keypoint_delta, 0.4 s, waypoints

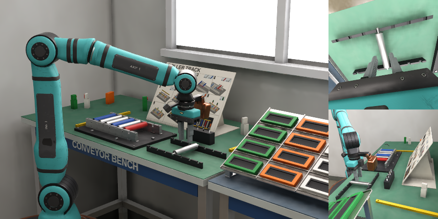R 78 618 1923, 0 100 1, -72 0 70, 33. Base. Camera 1508, 0 25 97, 100 1 0

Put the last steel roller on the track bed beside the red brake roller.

R501543501500499499500500499
